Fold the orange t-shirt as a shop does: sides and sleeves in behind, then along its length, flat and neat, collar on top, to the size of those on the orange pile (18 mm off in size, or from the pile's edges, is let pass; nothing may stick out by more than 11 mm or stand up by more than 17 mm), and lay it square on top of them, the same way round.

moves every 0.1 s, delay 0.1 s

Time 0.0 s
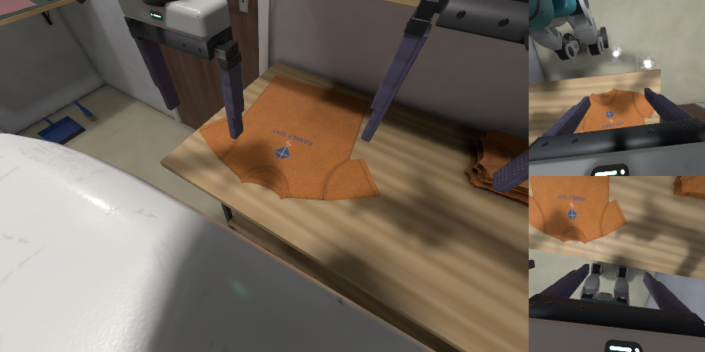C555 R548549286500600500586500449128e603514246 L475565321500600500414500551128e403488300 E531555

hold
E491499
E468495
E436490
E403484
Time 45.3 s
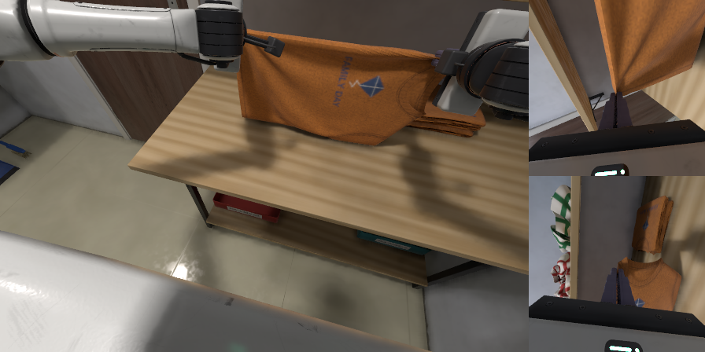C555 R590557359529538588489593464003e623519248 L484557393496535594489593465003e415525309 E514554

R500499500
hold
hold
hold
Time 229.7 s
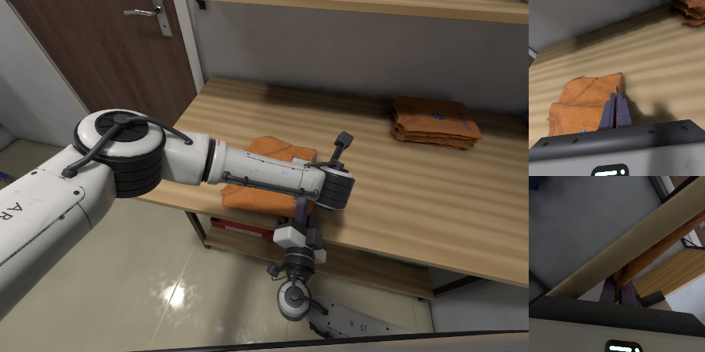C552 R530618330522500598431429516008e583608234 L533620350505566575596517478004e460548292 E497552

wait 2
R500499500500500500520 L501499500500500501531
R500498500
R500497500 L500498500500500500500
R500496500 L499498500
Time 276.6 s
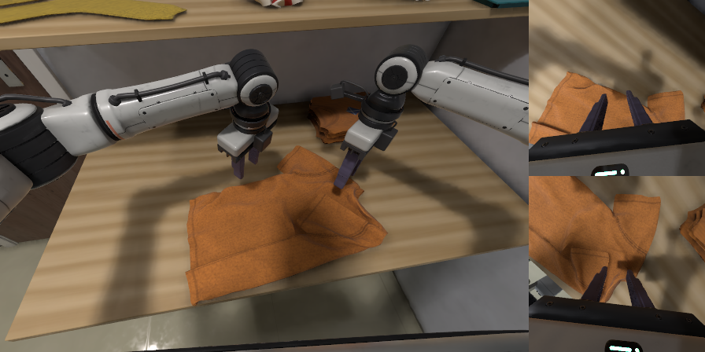C552 R550610331495600497563505577045e611546283 L488608336488598518559493580045e429547293 E497552

R499500517503486496500 L475500483494488501500
R498500516503485496500 L476500486496487499500
R497500514504485498500 L477500487497486498500
R497500514505485499500 L478500489498486497500
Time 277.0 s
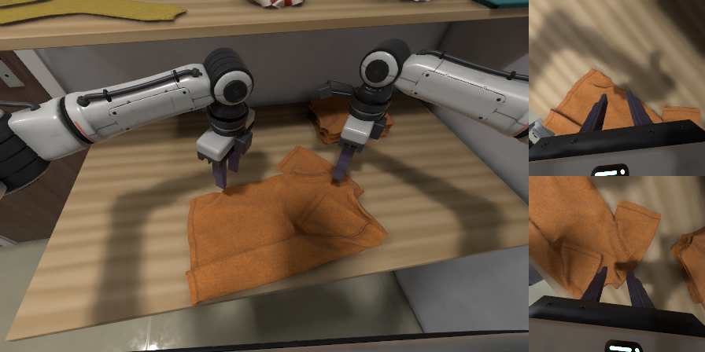C552 R550610338500600500544500590045e606545287 L477608329486599508542499591045e421547291 E497552

R496501514505485500500 L478500490499486497500
R495501514504486500500 L479500490499487497500
R494502513504486500500 L480501490499487497500
R493502512504486499500 L481500491499487497500
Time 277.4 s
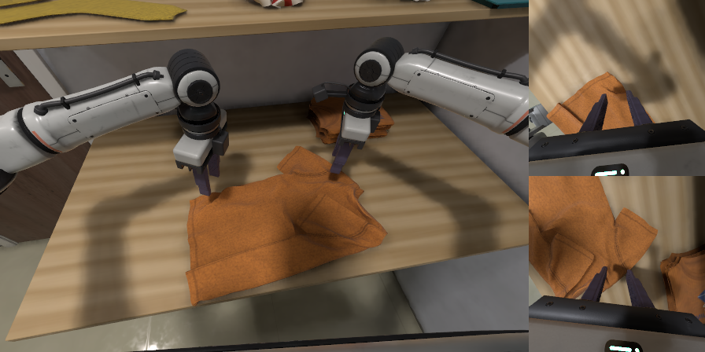C552 R548611344500600507523494597045e604545288 L468608324490599504522498597045e410549287 E497552

R494503510504486499500 L483500492499487498500
R493503510504486500500e498496502 L484500493500487498500
R493503509504487500500e498497502 L485500494500488497500
R492502508504488500500 L486500494499489497500
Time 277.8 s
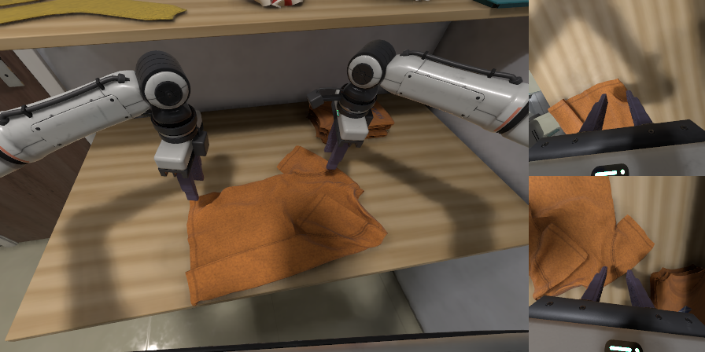C552 R545612349498599512502488599045e601545290 L460608321493600502503498600045e401551282 E497552

R492502506504488500500 L488500495499489498500
R494502506503489500500 L489500496499490498500
R494503505503490500500 L490500497499491498500
R493503504503490500500 L491500497500491498500
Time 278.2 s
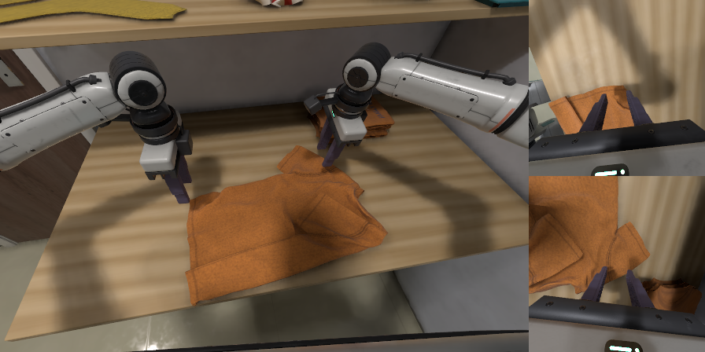C552 R542613352496599517485483597045e600545290 L455607319497600500486499599045e395551278 E497552

R493503503503491500500 L493500497500491498500
R495502502502492500500 L494500498500493498500
R497501501 L496500499500496499500
L499500500
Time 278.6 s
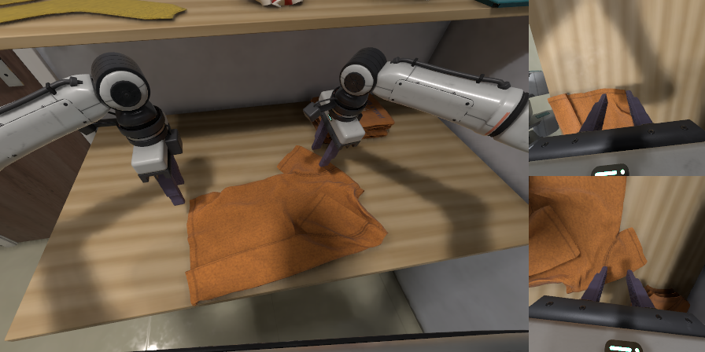C552 R539614353494598519472480594045e600546290 L452607318500600500475500597045e392552275 E497552

hold
hold
R498503502500499500495 L501502502499499500489e501496502
R496506504 L502505504e503498503
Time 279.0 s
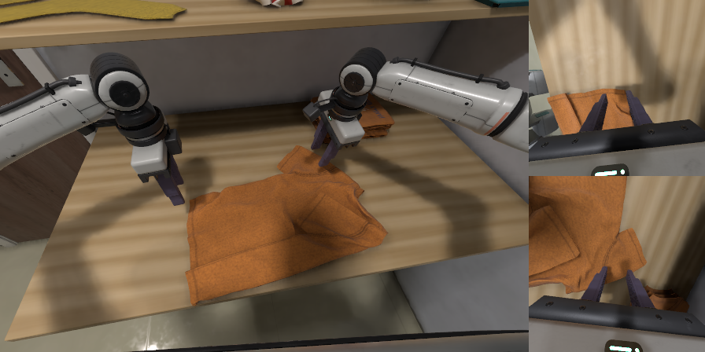C552 R539614353494598519472480594045e600546290 L452608318500600500474500597045e392552275 E497552

R494509505500499499500 L503508506499498500500
R493509505499499499505 L504510506499497500500
R493510507499499500500 L505510507499497499500
R492511508499498500500 L504511507499497499500
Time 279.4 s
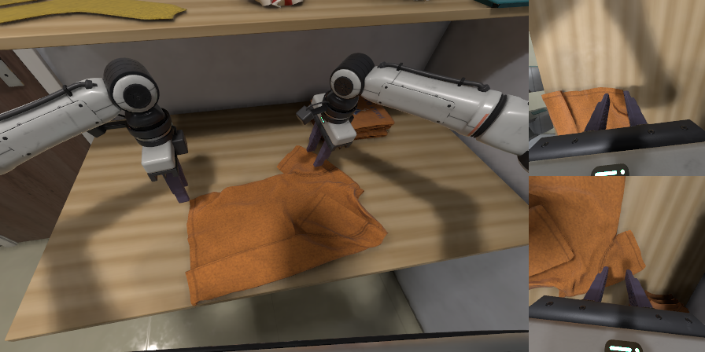C552 R536618355494598518470481593040e596547292 L453611321500600498471502596034e394552276 E497552

R491510509 L504512507498496499500
R491509509499498499500 L504513506498496500500
R492508509498498499500 L503513504499496500500
R492507509497499499500 L503512503499497499500
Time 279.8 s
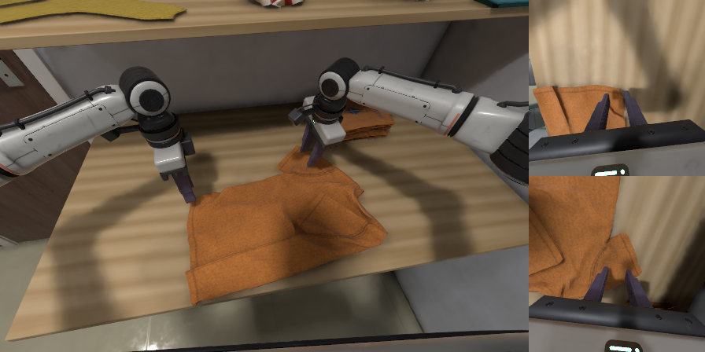C552 R532622359494599516467483593040e590549295 L455617323501600495465505594034e397555278 E497552

R493505509495500498500 L501512503
R493504508493500497500 L501512502500499500500
R495503507494500497500 L501511501
R496502505495500498500 L501509501
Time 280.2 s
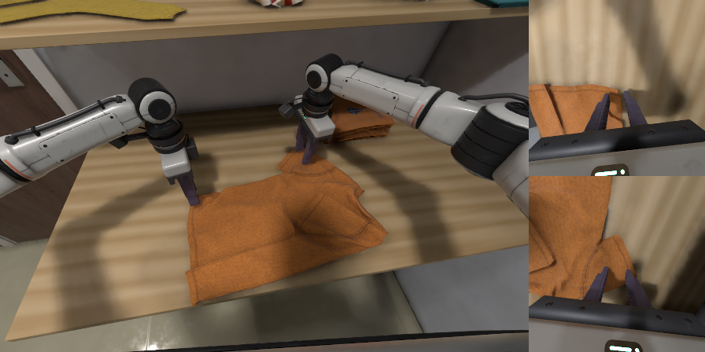C552 R529624363497600507466492594040e578549298 L456622324502600494463506593034e398557278 E497552

R497501505495500498500 L501507501
R497501504496500498500 L500505500
L499503500
hold
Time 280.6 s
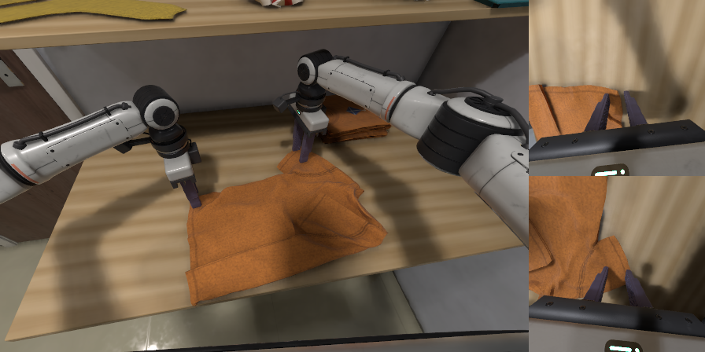C552 R528625365500600500466500594040e566549300 L456625325502600495463506593034e399559278 E497552

R501499501500500500500
hold
R499500500 L500500500
hold
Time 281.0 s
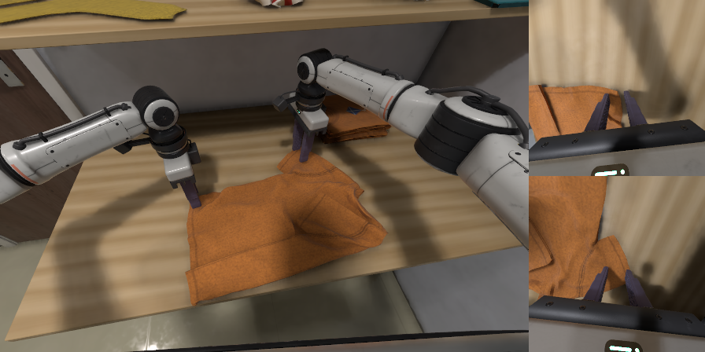C552 R528625365500600500466500594040e565549300 L456625325502600495463506593034e399559278 E497552

hold
R500501500 L501501499
R500503500 L501504496
R500504500 L501505496
R500503500 L500505498
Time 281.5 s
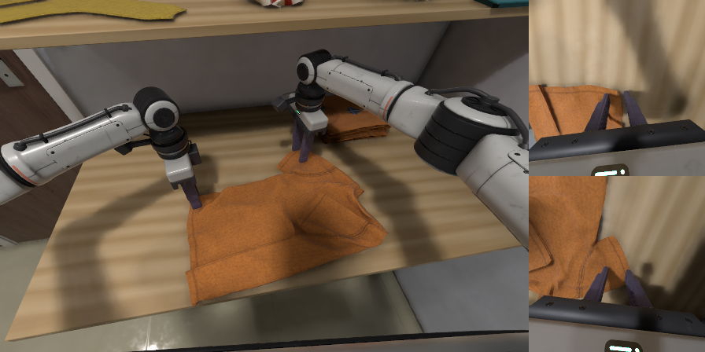C552 R528625365500600500466500594040e565549300 L456626324502600495463506593034e399559278 E497552

L500504499
R500501500
R500502500 L500502500
R500502500
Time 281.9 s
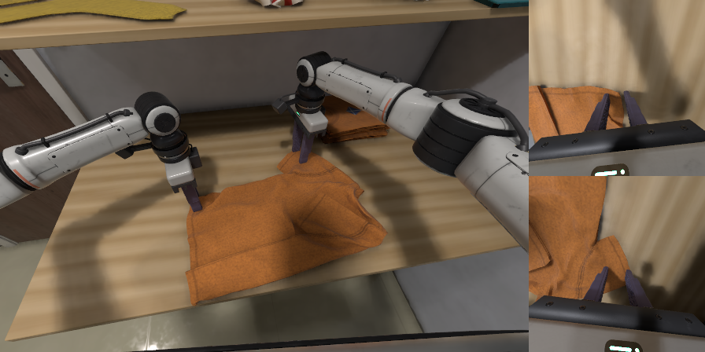C552 R528626365500600500466500594040e565549300 L456627323502600495463506593034e398560277 E497552

R500502500
L500503500
R500502500
hold
R500503500
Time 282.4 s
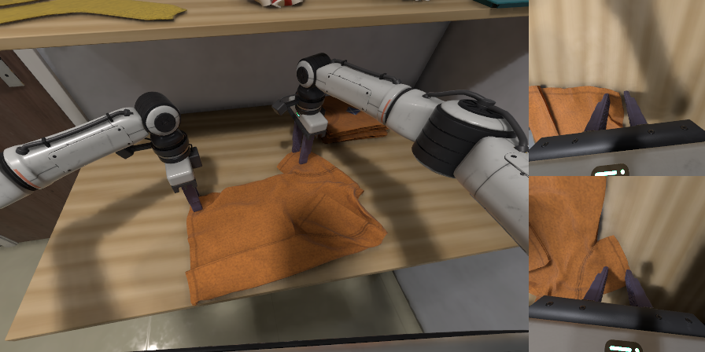C552 R528627365500600500466500594040e565550300 L456627324502600495463506593034e399560278 E497552

hold
hold
hold
hold
R500503500
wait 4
R500504500500500500492 L500503500500500500495
hold
hold
hold
R500503500500500500495 L499502500500500501495
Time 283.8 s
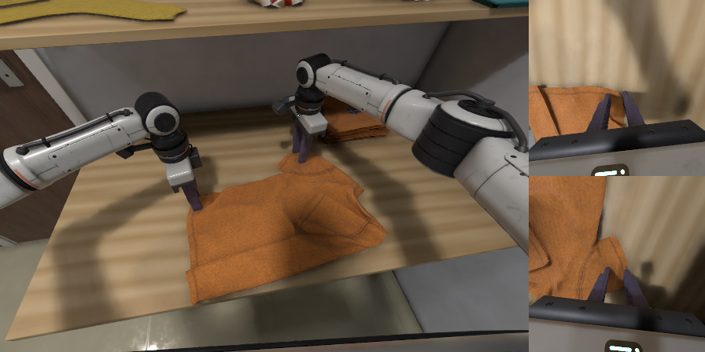C552 R528627365500600501466499594033e565550300 L456627324503600494463506593029e399560278 E497552

L499503500
R500504500
L499503501
R500504500499500500493 L499503501500500500493
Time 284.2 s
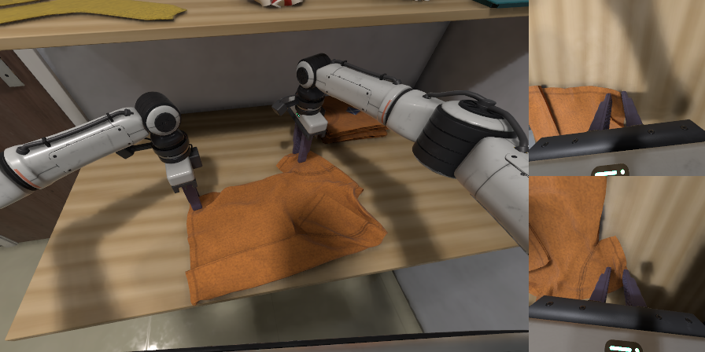C552 R528627365500600501466499594028e565550300 L456627324502600494463506593024e399560278 E497552

hold
hold
hold
R500504500500500500495 L499503501501500501496
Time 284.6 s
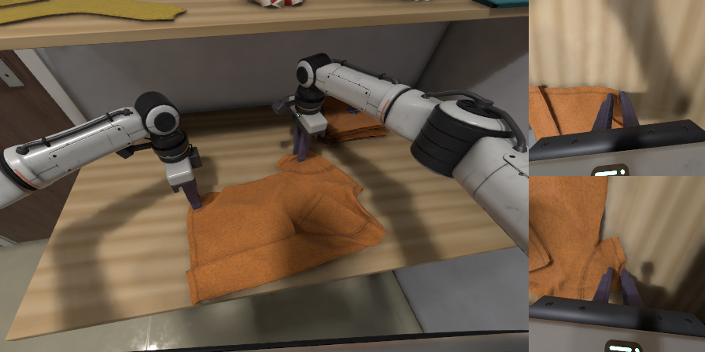C552 R528627365500600500466500594021e564550300 L456627324503600494463506593017e399560278 E497552

hold
hold
hold
R500504499500500500494 L499504501500500500495
hold
